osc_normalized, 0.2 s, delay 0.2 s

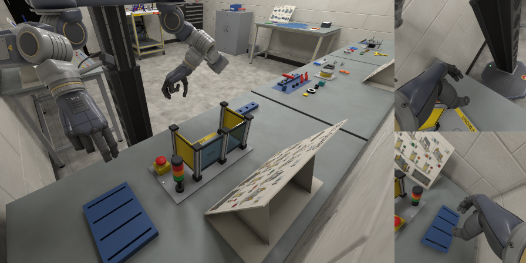R 490 -272 262, 0 0 -100, 100 1 0, 45, tips 15 16 124, 24 77 125, 6 77 125, -10 40 66, -21 39 59. L 260 88 193, 1 -1 -100, 49 87 0, 51, tips 15 -14 125, 24 -79 125, 6 -79 125, -10 -40 66, -22 -39 59. Base. Camera 875 -306 568, -60 50 -63, 64 77 0

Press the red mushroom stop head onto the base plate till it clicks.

[0.000, 0.002, 0.001, 0.000, 0.000, 0.000, 0.06, 0.000, 0.000, 0.000, 0.000, 0.000, 0.000, 0.000, 0.000, 0.000, 0.000, 0.000, 0.000, 0.000, 0.000, 0.000, -0.010, 0.319, -0.068, 0.000, 0.000, 0.000, -0.06, 0.000, 0.000, 0.000, 0.000, 0.000, 0.000, 0.000, 0.000, 0.000, 0.000, 0.000, 0.000, 0.000, 0.000, 0.000, 0.000, 0.000, 0.000]
